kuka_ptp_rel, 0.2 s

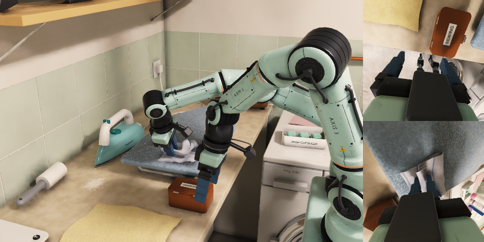R joints -30 62 -16 50 -34 87 29, 525 -78 97, 0 -50 -86, 0 -86 50, 18. L joints -28 12 -11 125 -33 41 40, 340 119 103, 17 1 -99, 0 -100 -1, 94. Torso joints 337. Camera 64 986 654, 35 -86 -37, -93 -37 -1

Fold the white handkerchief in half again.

R: PTP_REL {A1 0.95, A2 -1.75, A3 1.04, A4 1.35, A5 1.37, A6 -1.39, A7 -0.64}
R: GRIP(35.8)
